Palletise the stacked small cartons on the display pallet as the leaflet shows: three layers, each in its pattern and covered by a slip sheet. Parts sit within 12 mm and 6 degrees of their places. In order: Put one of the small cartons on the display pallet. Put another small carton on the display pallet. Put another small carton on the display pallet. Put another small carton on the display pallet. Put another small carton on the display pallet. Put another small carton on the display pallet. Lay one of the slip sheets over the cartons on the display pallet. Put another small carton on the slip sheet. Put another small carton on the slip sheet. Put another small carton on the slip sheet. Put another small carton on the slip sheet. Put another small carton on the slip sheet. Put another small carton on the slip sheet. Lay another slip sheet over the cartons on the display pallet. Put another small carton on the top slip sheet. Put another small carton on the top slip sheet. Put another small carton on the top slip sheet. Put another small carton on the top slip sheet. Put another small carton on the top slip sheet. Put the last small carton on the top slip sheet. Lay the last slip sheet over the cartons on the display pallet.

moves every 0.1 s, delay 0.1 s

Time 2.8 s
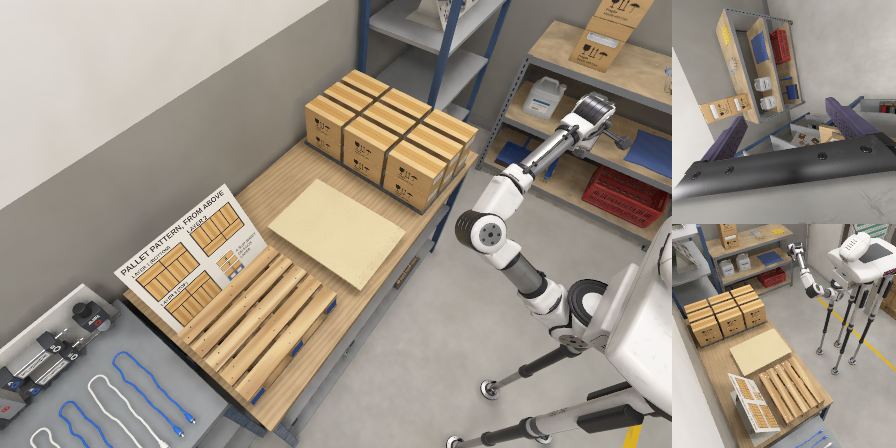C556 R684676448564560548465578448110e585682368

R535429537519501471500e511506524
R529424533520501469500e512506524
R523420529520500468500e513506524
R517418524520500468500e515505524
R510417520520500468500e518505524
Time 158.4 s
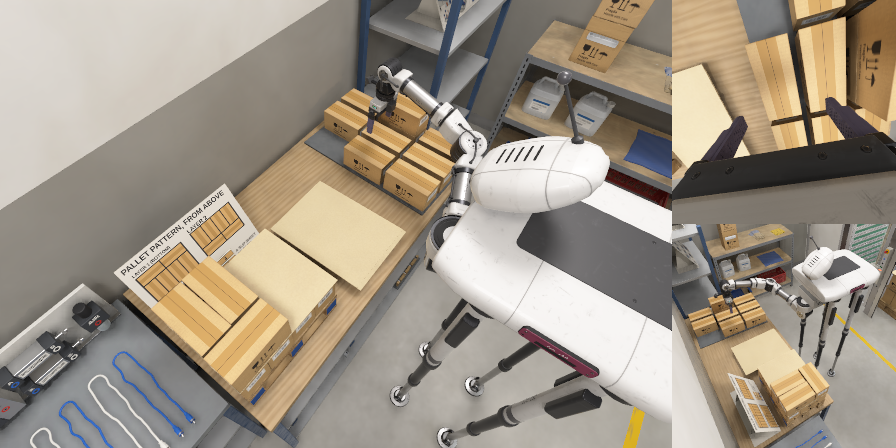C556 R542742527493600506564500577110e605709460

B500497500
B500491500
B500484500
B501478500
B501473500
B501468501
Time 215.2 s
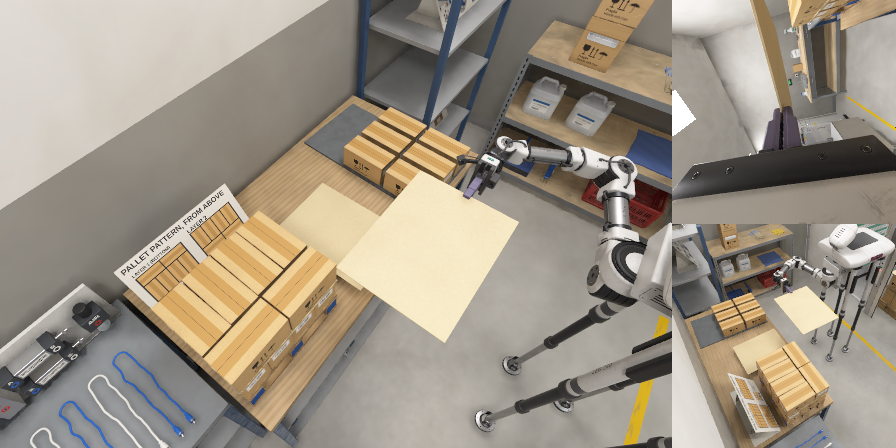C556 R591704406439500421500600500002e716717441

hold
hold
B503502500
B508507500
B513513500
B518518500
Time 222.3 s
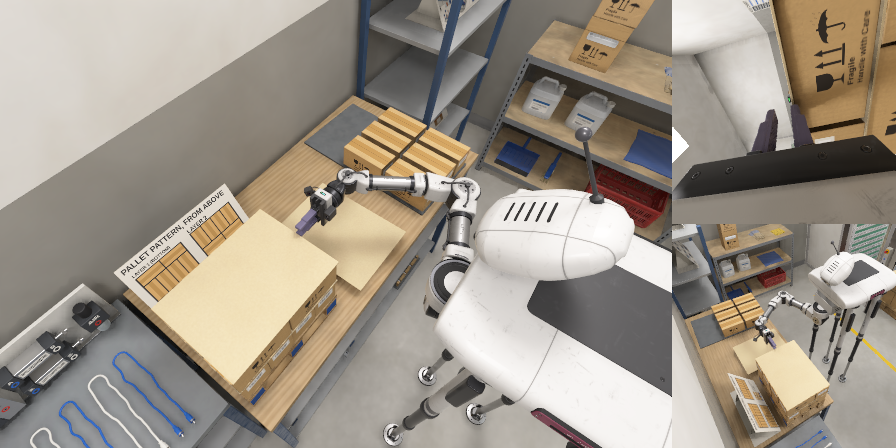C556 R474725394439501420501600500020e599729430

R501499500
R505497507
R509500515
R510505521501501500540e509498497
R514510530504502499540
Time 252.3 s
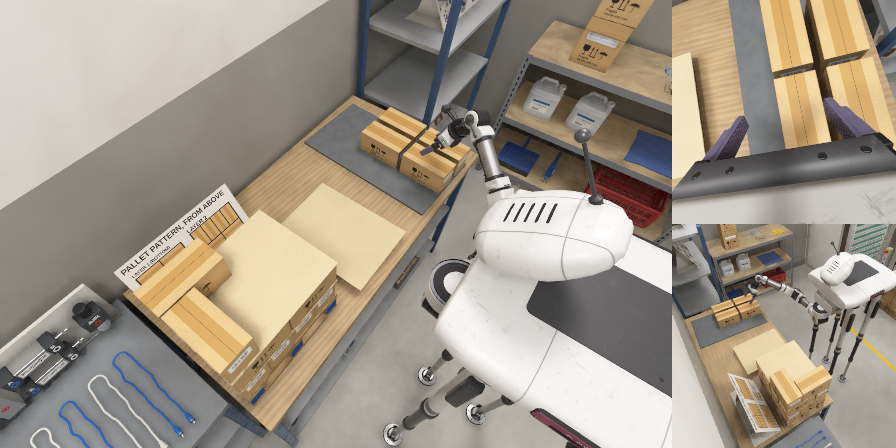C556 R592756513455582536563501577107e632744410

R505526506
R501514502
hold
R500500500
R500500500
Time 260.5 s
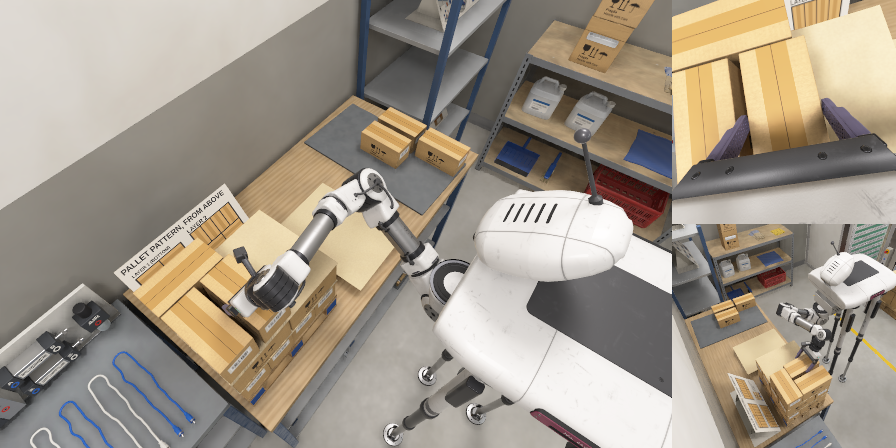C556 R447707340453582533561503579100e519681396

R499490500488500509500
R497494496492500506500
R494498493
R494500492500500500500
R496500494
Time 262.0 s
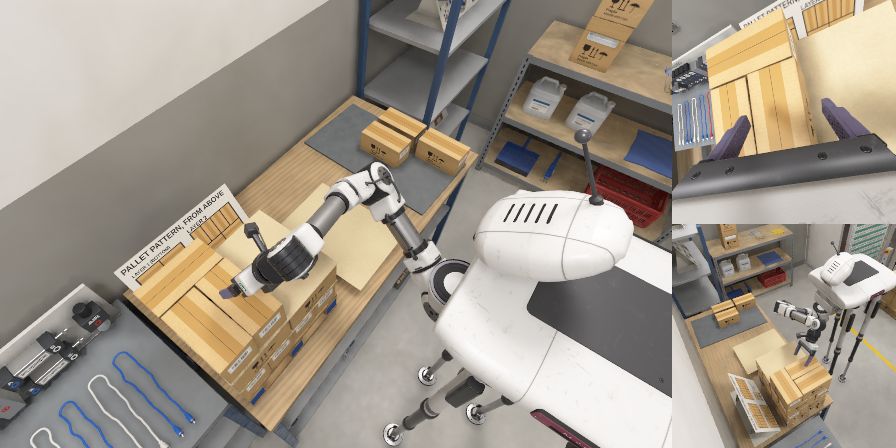C556 R448697345443580521560522577100e524683403

R523511551501501499500e534520535
R524513551502501498500e535521532
R524514551e536523529
R523515552502500498500e539524527
R523515552503500498500e546516522
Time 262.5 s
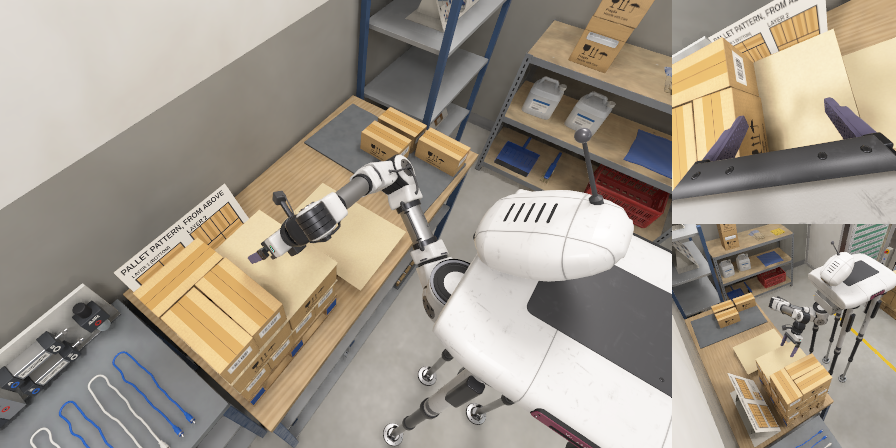C556 R461704371445580523560519577107e541694420

R523516551503501497500e551511518
R523517551e548515515
R522518551502501498500e543523514
R522519551503500498500e539526511
R522520550503500498500e538529509
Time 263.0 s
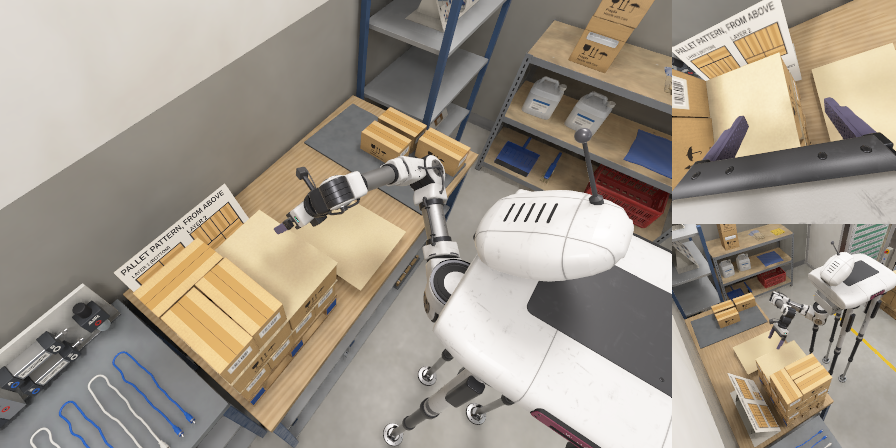C556 R474713400448581528562513578107e570707430

R522521550502501498500
R522522550502501498500
R522523549502501498500
R521524549503501498500
R521525548503500498500
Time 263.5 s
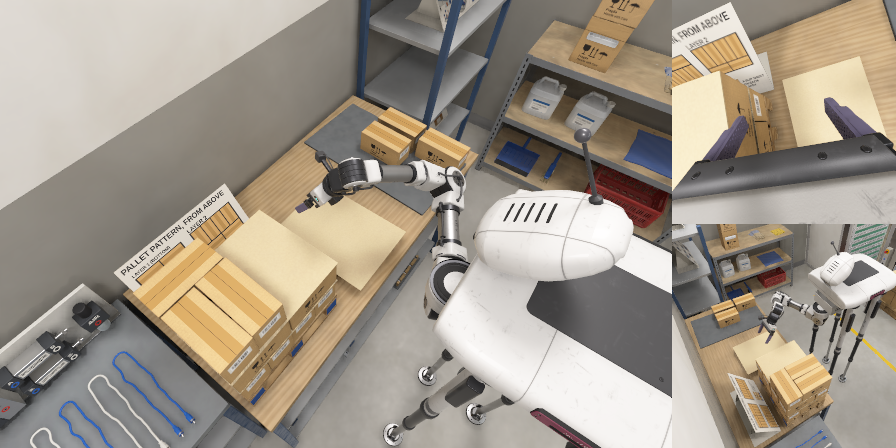C556 R484724423451582531563509578107e585719432

R521525548502500498500
R521525548502501498500
R522525548503501498500
R522525548503501498500e521522493
R522525548502501498500e518521493
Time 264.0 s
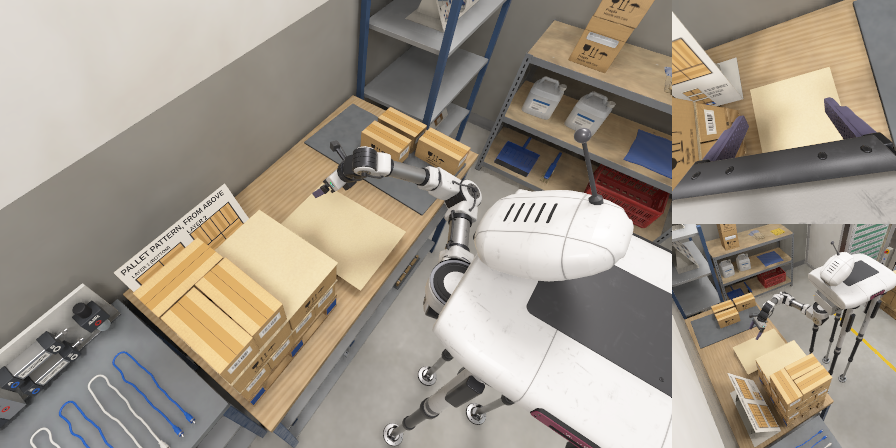C556 R495737449454582535563503577107e600731429

R521524548502500498500e516520493
R522523549
R522522549
R522523548
R522523548
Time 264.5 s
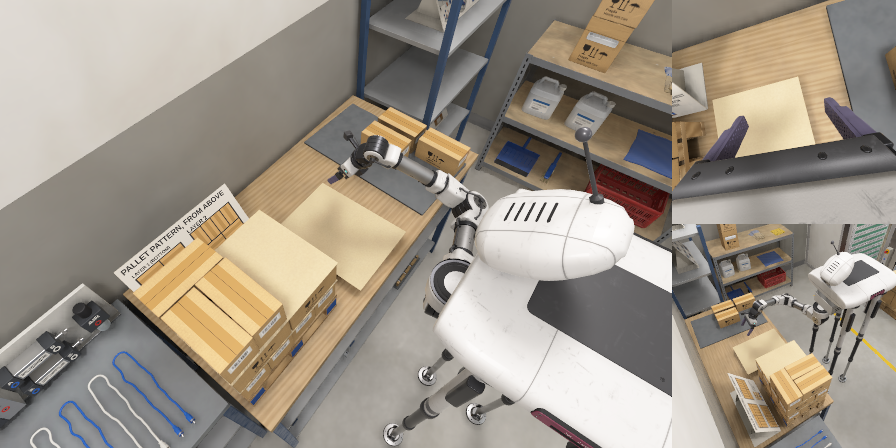C556 R507749474456582536563500577107e608741426

R522523548
R521523547
R520521544
R517520539
R513517531
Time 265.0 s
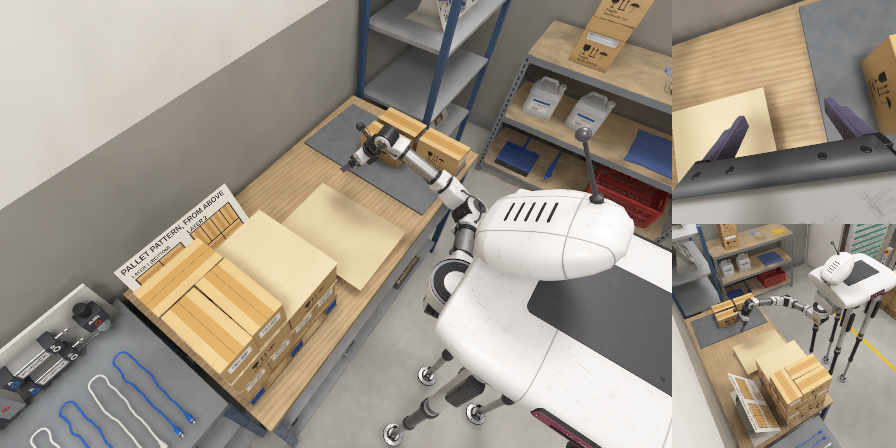C556 R518760498455582536563500577107e609746424

R509512522
R505506511
hold
hold
hold
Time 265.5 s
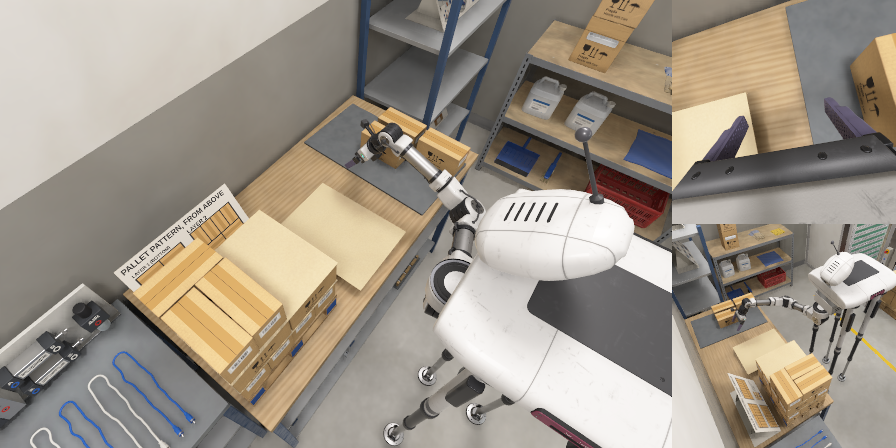C556 R521765506455582536563500577107e608747425

hold
hold
B500496500
B500491500
B500484500
B500477499
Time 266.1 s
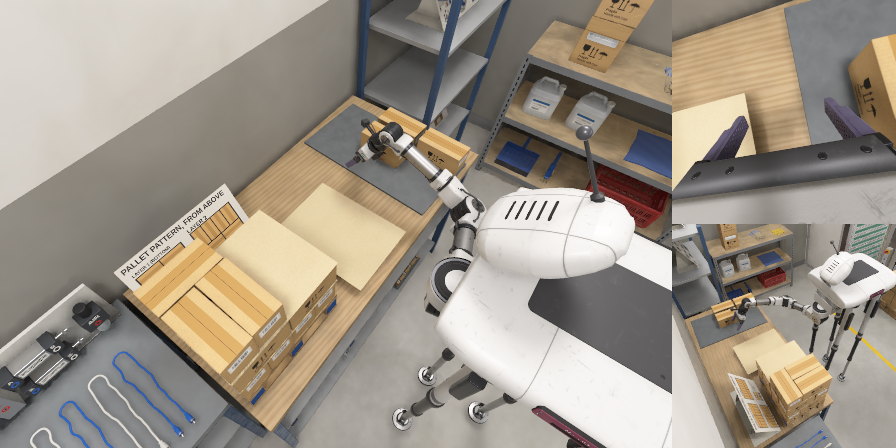C556 R523765508455582537564500577107e610747427

R500500501 B500471499
B500467500
B500463500
B500460500
B500458499
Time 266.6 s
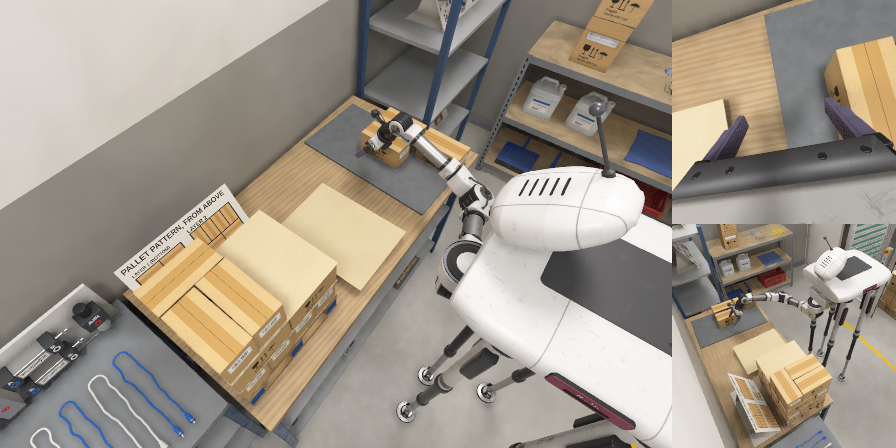C556 R533765521455582537564500577107e618747438

B500458499
B500458499
B501460500
B501462500
B500466499
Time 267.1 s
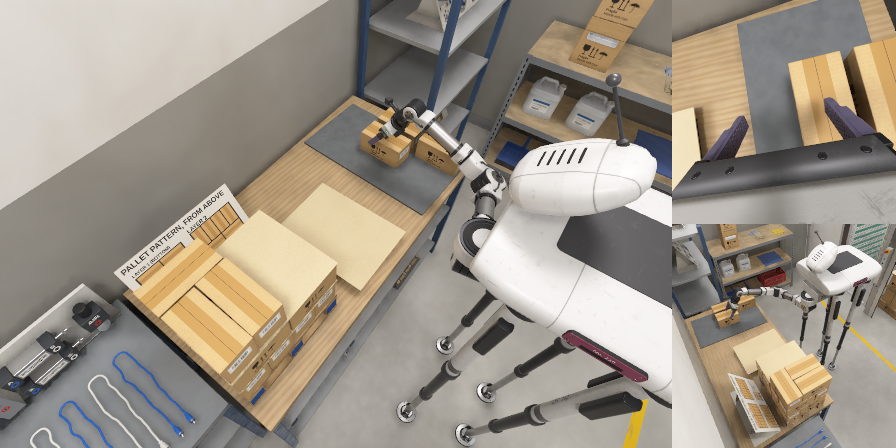C556 R546765539455582537564500577107e631747455

B500471499
B500476500
B500482500
B500488500
hold
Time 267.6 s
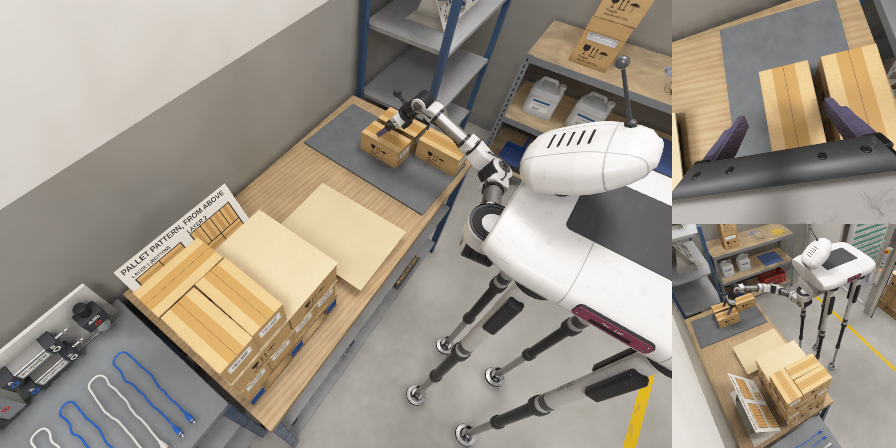C556 R554765549455582537564500577107e640747467

hold
hold
R501510500 B500499500
R502520500
R502529500
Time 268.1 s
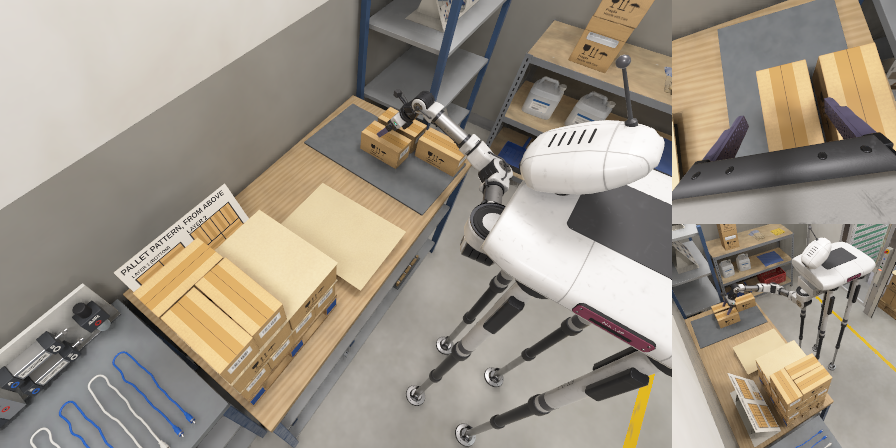C556 R555767550456582537564500577107e641748468

R500530500
R500525500
R500517500
R500508500
R500503499
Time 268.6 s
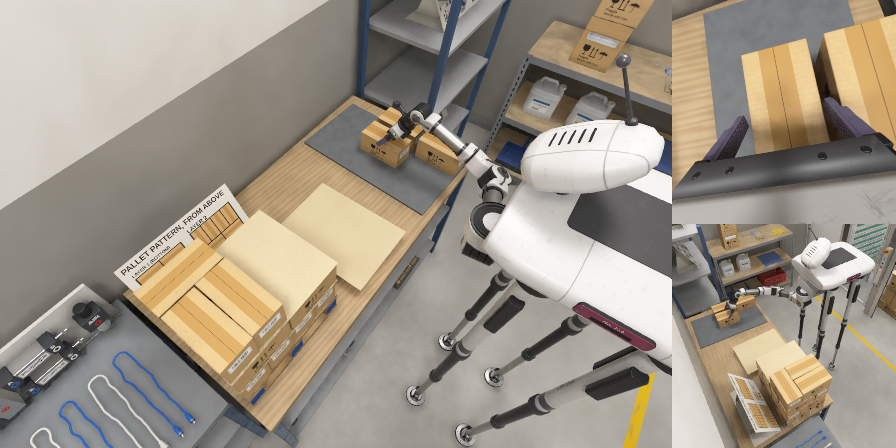C556 R555779550455582537564500577107e642755466

hold
R500500500500500500484
hold
hold
hold
hold
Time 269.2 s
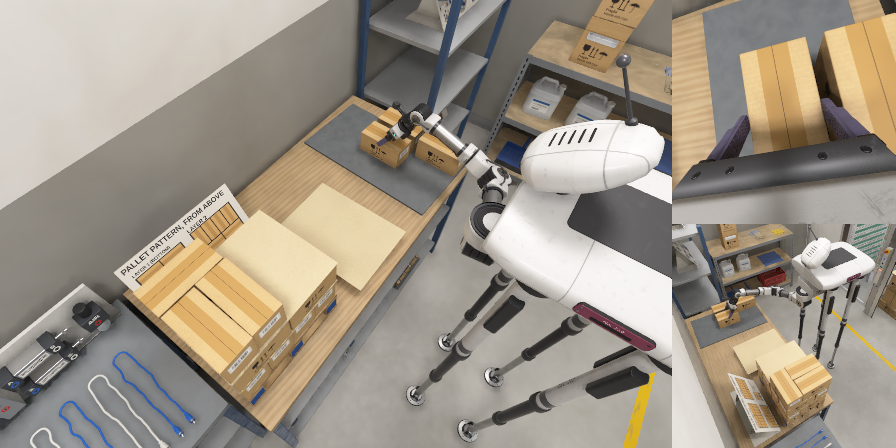C556 R555779550456582537564500577096e642755466

hold
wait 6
R498491498500500500505
R496481495
R490473485500499500500
R483471473500498500500
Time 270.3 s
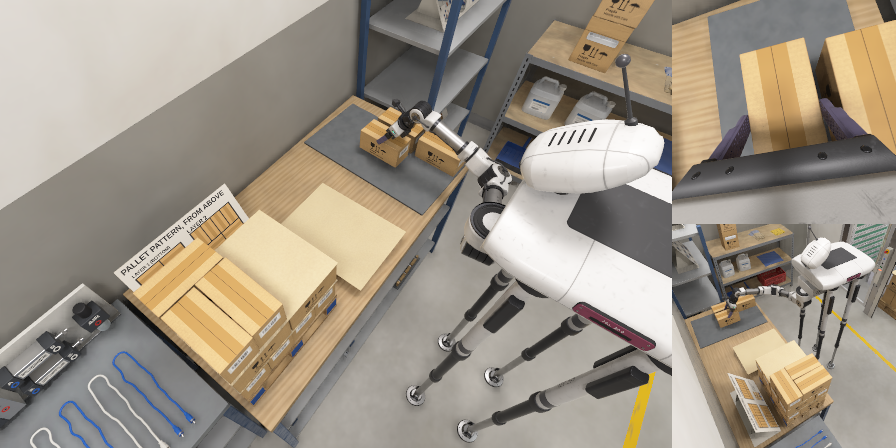C556 R554775548456582537564500577095e642753466

R477471464500496500500
R474471461500493501500
R472471459500490501500
R472471457500489500500
R471471456500487500500
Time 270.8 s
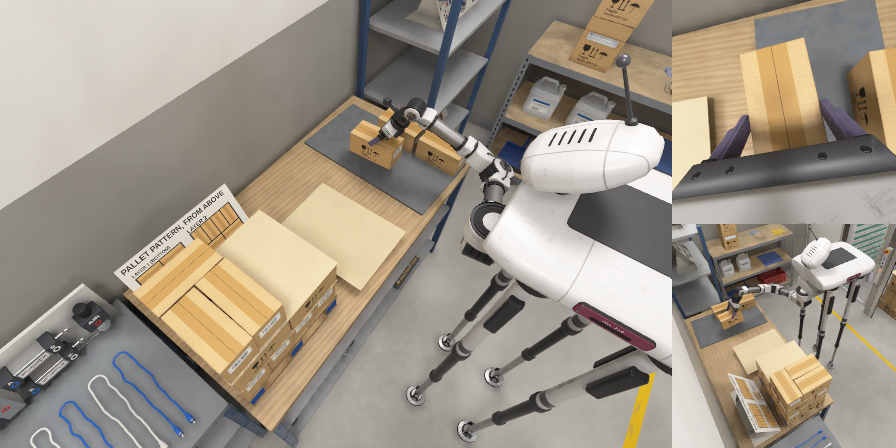C556 R541760529452582532555500584095e642748468

R471471456500486500500
R472472457499485500500
R472472457499485500500e482489508
R472472457500486501500
R471472456500486501500
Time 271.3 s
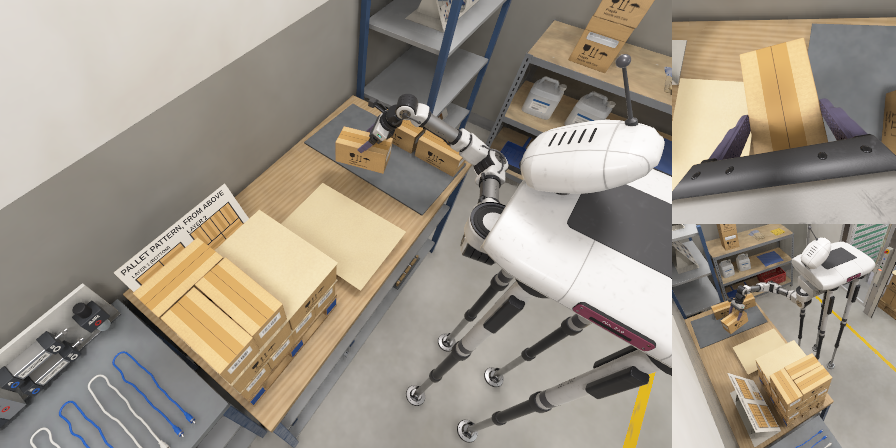C556 R525744504445582517530500596095e633740472

R472472456500485500500
R472472456500485500500
R472472456500486501500
R473472456500486501500
R473472456500485500500
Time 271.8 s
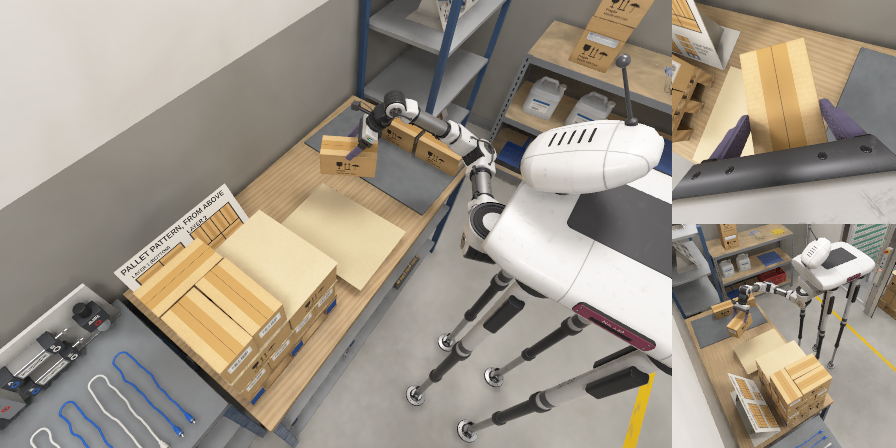C556 R511730481442582502504500600095e621730476

R473472456500485500500
R472472456500486500500
R473472457500486501500
R473473457500486501500
R474473456500486501500e459482495
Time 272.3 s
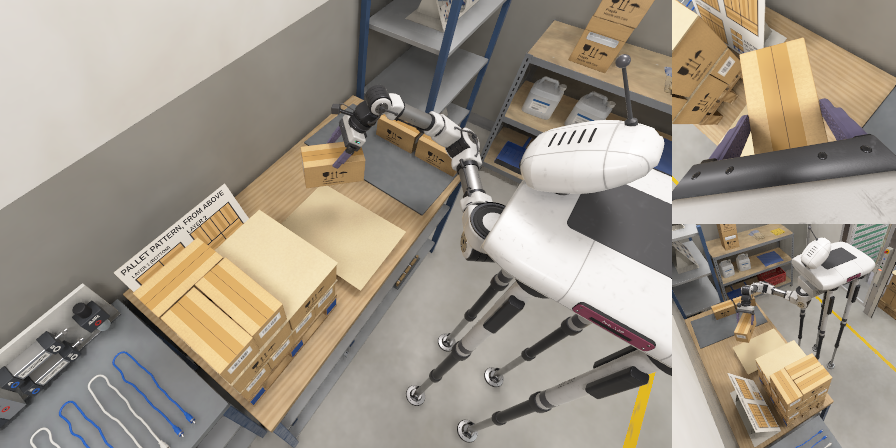C556 R496716458444582487478500597095e603719477

R473472456500486500500
R473473456500486500500
R473473456500486501500
R472474456500486501500
R471476456500486500500
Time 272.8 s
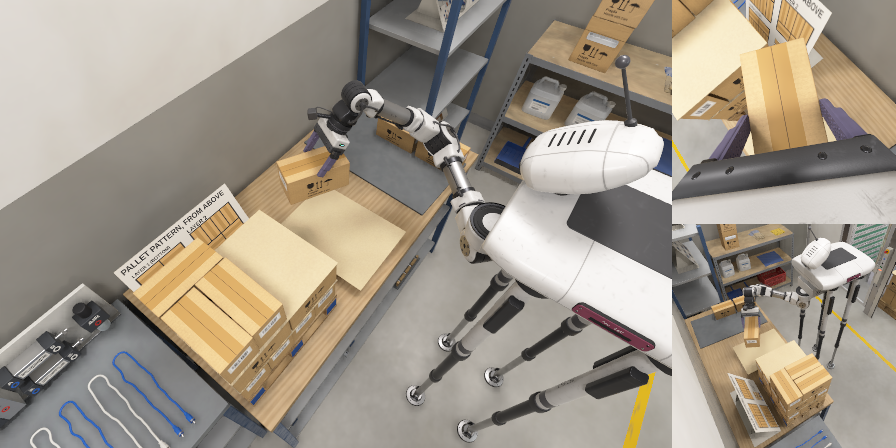C556 R482702435449582473453500589095e581709471

R470478456500485500500
R469481456500485501500
R467483456500486501500
R466486456500487501500
R464490457500487500500
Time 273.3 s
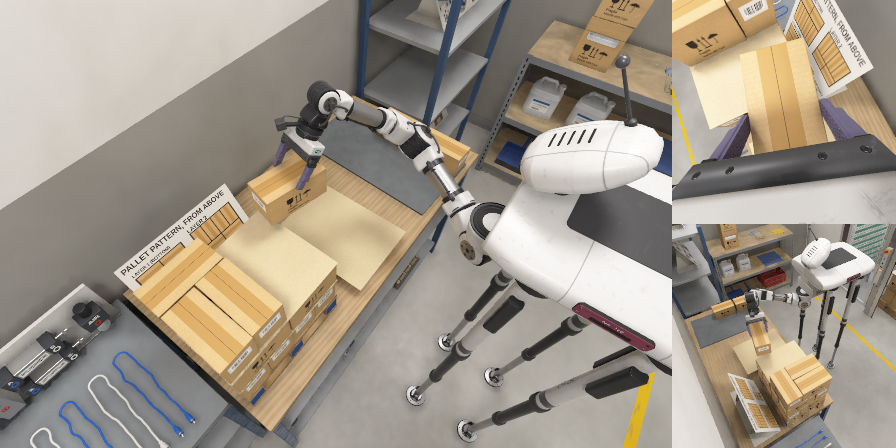C556 R467693415457582462434500575095e562701460

R462495459500489500500
R461500461500491501500
R463505464500493501500
R468508469500496501500
R477512479
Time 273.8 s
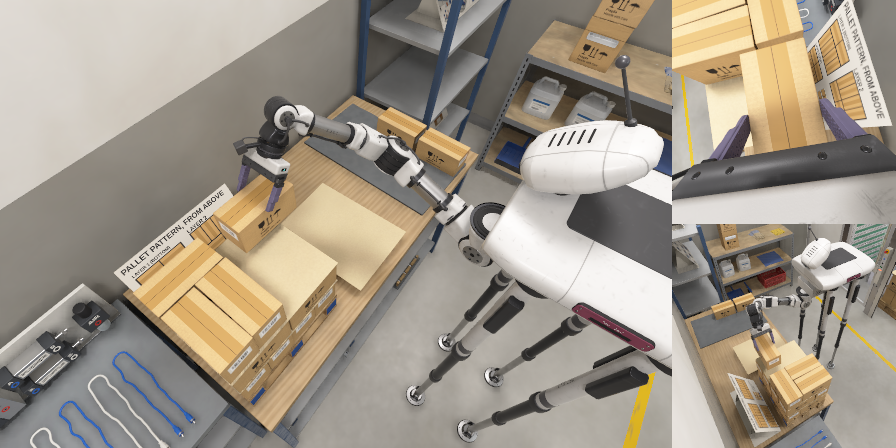C556 R447693394465582455421500562095e542696440

R486515488500500501500
R494511496500500500500
hold
hold
hold
